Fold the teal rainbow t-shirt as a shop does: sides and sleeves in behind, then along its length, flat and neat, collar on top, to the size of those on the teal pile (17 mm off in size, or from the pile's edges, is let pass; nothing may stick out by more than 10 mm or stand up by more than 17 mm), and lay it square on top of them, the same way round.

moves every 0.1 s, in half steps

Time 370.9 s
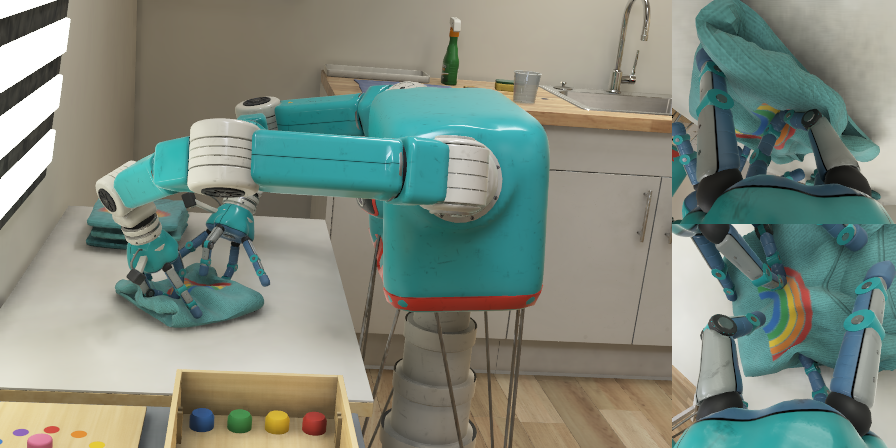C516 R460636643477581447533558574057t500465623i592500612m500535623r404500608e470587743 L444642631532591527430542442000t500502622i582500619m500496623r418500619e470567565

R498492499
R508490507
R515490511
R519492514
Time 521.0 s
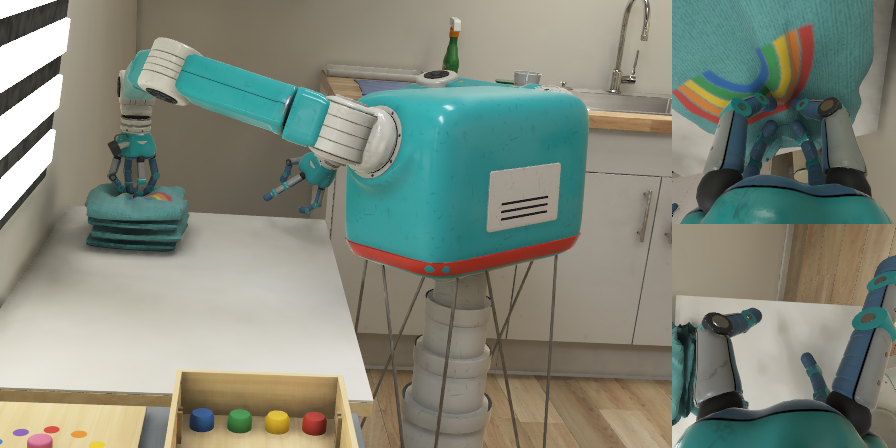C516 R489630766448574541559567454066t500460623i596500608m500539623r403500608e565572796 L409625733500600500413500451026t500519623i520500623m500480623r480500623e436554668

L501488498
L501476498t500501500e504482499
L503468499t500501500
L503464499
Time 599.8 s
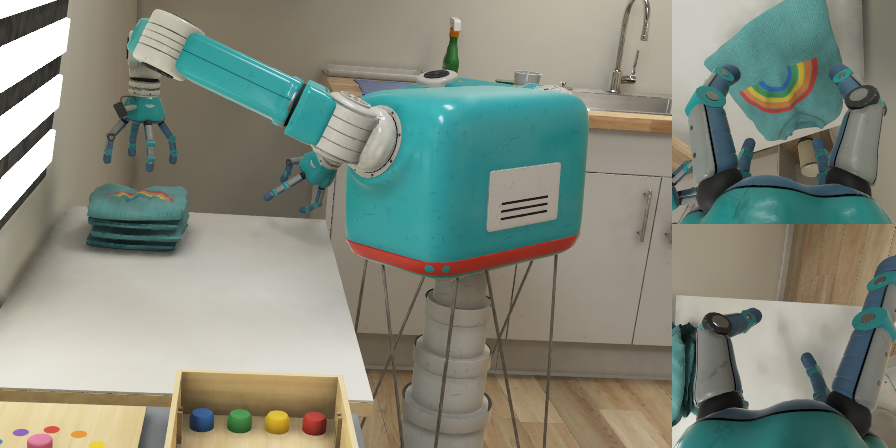C516 R489630766448575541559567454066t500460623i596500608m500539623r403500608e565572796 L415605723497600499410497456117t500565623i564500623m500435624r435500623e436541655

L548486500499500502500t500503500i503500500m500497500r497500500
L548486500
L548486500499500502500t500503500i503500500m500497500r497500500
L548486500497500501500r498500500
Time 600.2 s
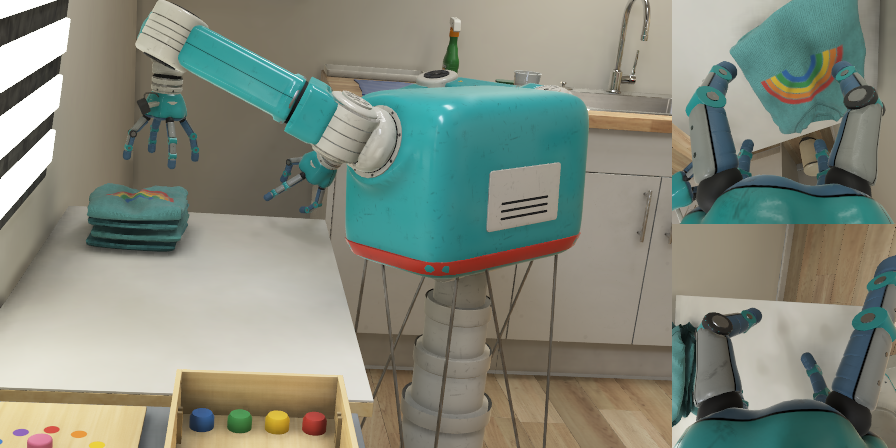C516 R489630766448575541559567454066t500460623i596500608m500539623r403500608e565572796 L425603723496600499410496456123t500568623i568500623m500431623r432500623e438537653

L548484500t500502500i503500500m500498500r497500500
L544486499499500502500
L540488498t500502500i502500500m500498500r498500500
L538488499
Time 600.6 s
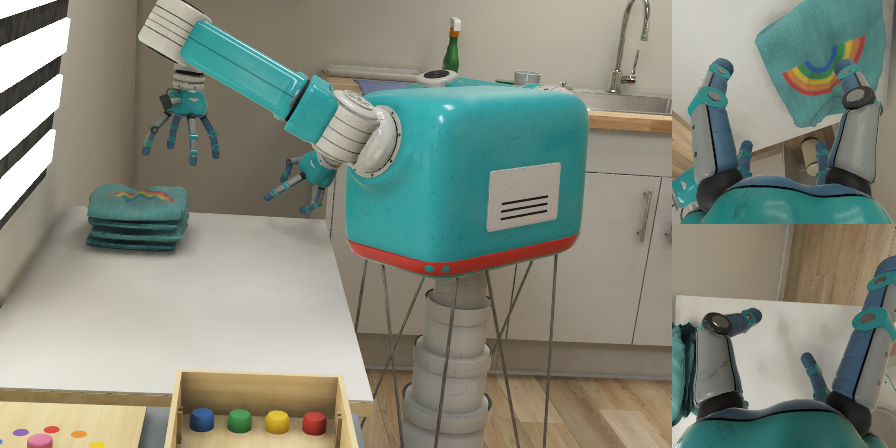C516 R489630766448575541559567454066t500460623i596500608m500539623r403500608e565572796 L435600723494600498411494456126t500571623i571500623m500429623r429500623e439535653

L534488500t500502500i502500500m500498500r499500500
L529490501499500502500i501500500
L525492500
hold
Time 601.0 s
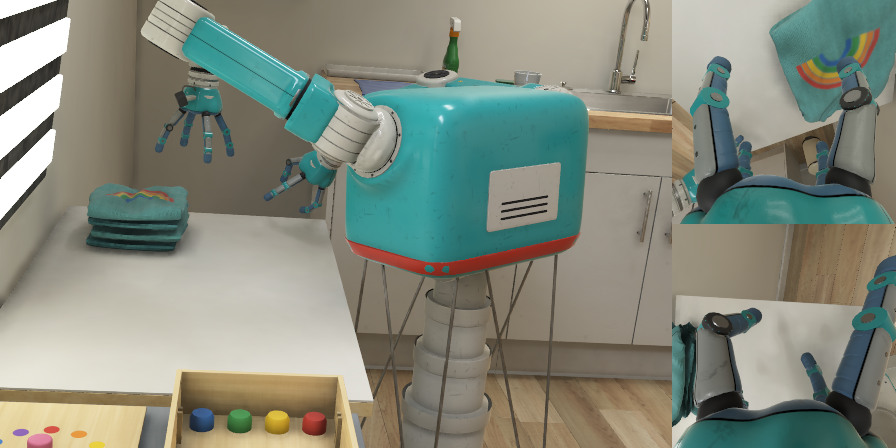C516 R489630766448575541559567454066t500460623i596500608m500539623r403500608e565572796 L441599724493600497411493456126t500573623i573500623m500427623r427500623e440533653

L504496499
hold
hold
R503494499t500498500m500502500 L506496495500502500500
R503490499t500496500m500504500 L511494493
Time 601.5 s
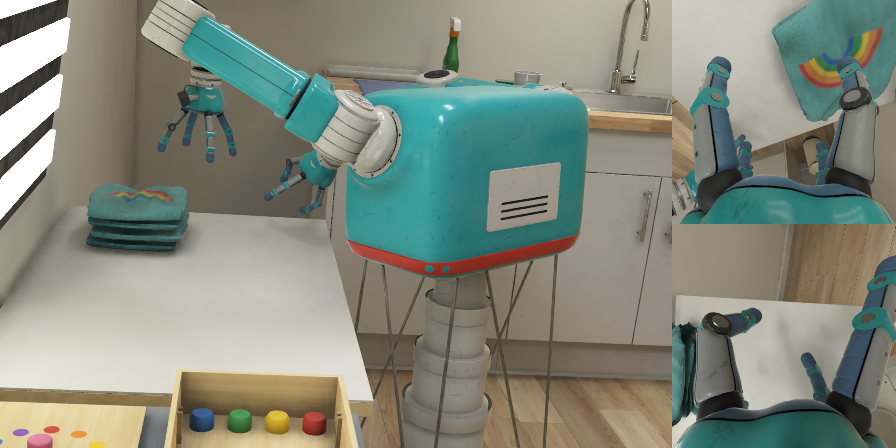C516 R489630766448575541559567454066t500460623i596500608m500540623r403500608e565572796 L442598723494600497410493456126t500573623i573500623m500427623r427500623e440533653

R503486499 L513492493499502502500
R503484499t500497500m500504500 L513492492
R503484499t500497500m500504500 L516492490499502502500
R503482499t500496500m500504500 L516490490
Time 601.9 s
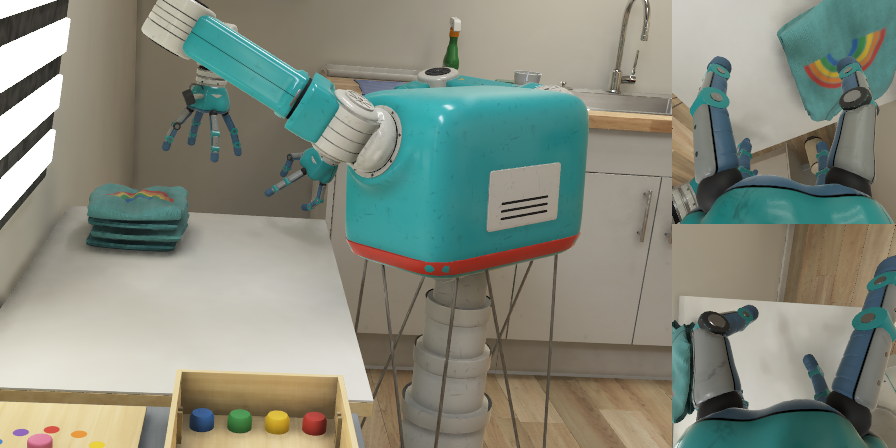C516 R489627766448574541559567454074t500456623i596500608m500544623r403500608e565570796 L444598722493600497410492457126t500573623i573500623m500427623r427500623e440532652

R504480499t500495500m500505500 L518488491499504502500
R504480499 L520490490
R503480499t500494500m500506500 L521490488
R503480499t500497500m500504500 L521490488499504502500e506488494
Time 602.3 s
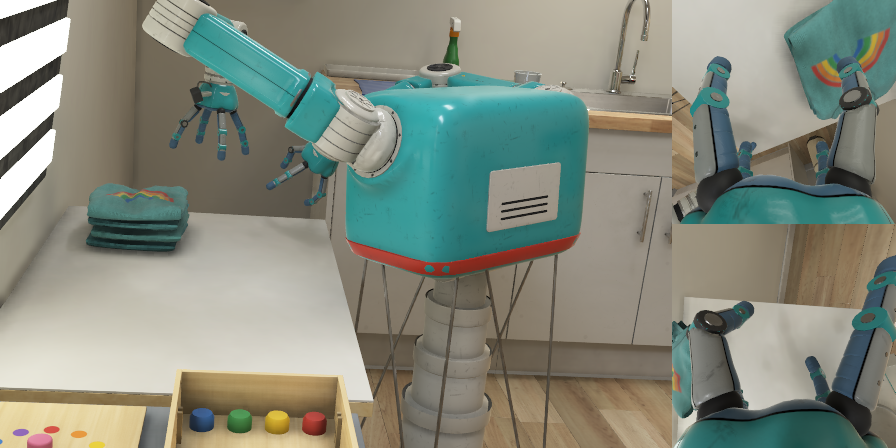C516 R490623766448574541559567454086t500450623i596500608m500549623r403500608e566568796 L448596720491600497409491459126t500573623i573500623m500427623r427500623e441531651

R503478499t500494500m500507500 L521488488
R504478499t500497500m500503500 L521488488497504501500
R503478499t500493500m500507500 L521488486
R504478499t500498500m500503500 L521490486499502502500
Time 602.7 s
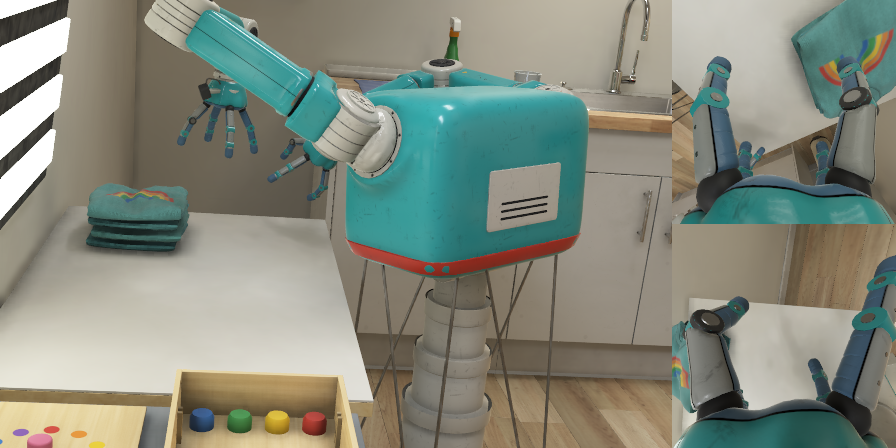C516 R490620766448574541559567454095t500445623i596500608m500554623r403500608e566565797 L452594717490599496408489462126t500573623i573500623m500427623r427500623e442528649

R504478499t500493500m500508500 L521490488499504502500
R503478499t500498500m500502500 L520488490499504502500
R503480499t500492500m500508500 L520488490499504502500
R503480499t500498500m500502500 L520490490
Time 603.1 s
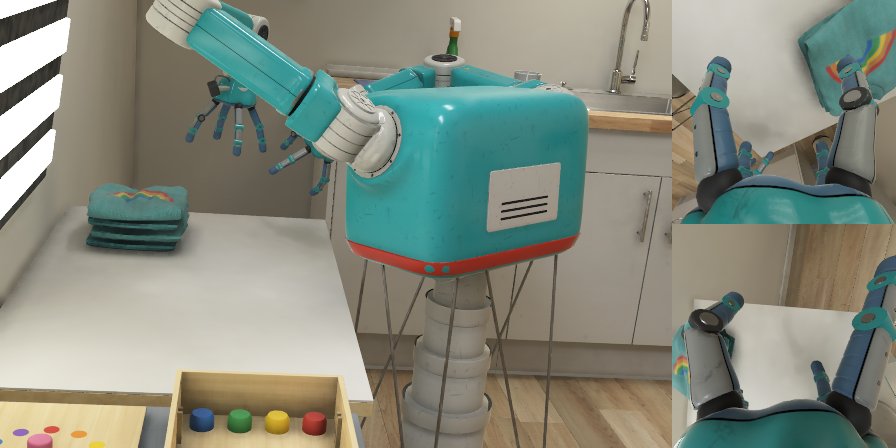C516 R491615767448574541559567454109t500439623i596500608m500561623r403500608e567563797 L457592715488599496407488465126t500573623i573500623m500427623r427500623e443527648

R503482499t500493500m500508500 L518492489500502500500
R504484499t500498500m500502500 L516490488499502502500
R504484499t500493500m500506500 L516490490499502502500
R503484499t500497500m500502500 L515492492500502500500
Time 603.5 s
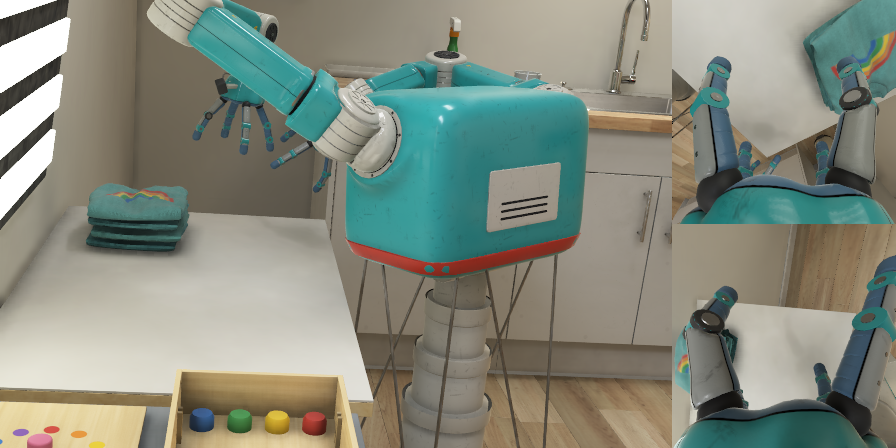C516 R491612767448574541559567454122t500432623i596500608m500568623r403500608e568561797 L460590713487599496407486466126t500573623i573500623m500427623r427500623e443526647

R501486498t500495500m500505500 L513494492500502500500
R503488499 L511494493499502502500
L508494496
R502496501
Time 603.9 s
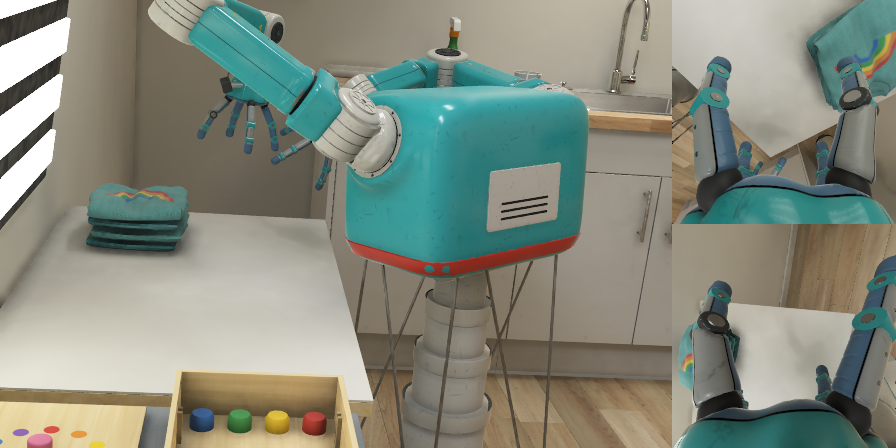C516 R492610767448574541559567454126t500427623i596500608m500573623r403500608e568560797 L462590711486599496407486467126t500573623i573500623m500427623r427500623e444525647

hold
R501496498
hold
hold
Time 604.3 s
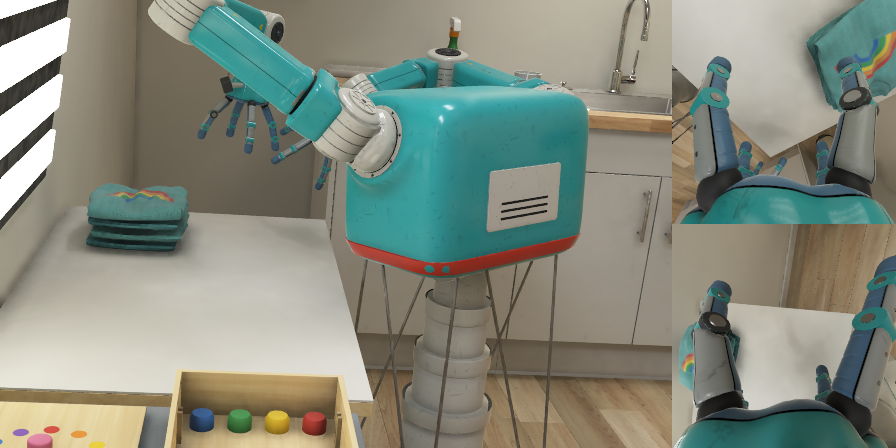C516 R492610767448574541559567454126t500427623i596500608m500573623r403500608e568560797 L462590711486599496407486467126t500573623i573500623m500427623r427500623e444525647

hold
hold
hold
hold
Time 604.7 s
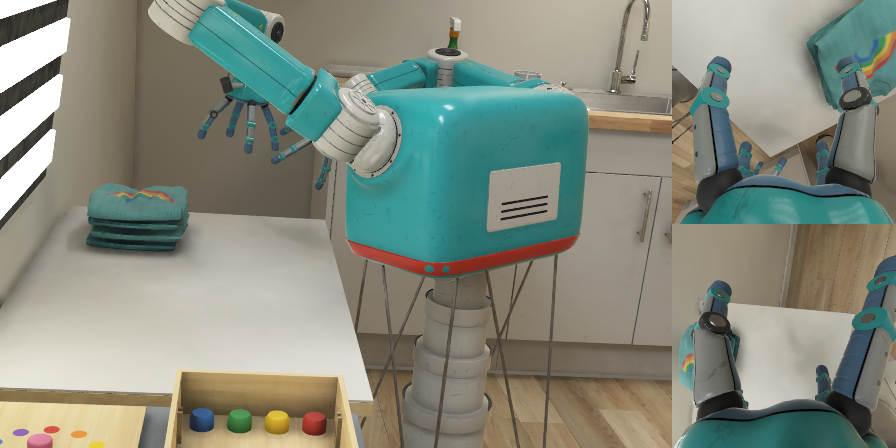C516 R492610767448574541559567454126t500427623i596500608m500573623r403500608e568560797 L462590711486599496407486467126t500573623i573500623m500427623r427500623e444525647

done
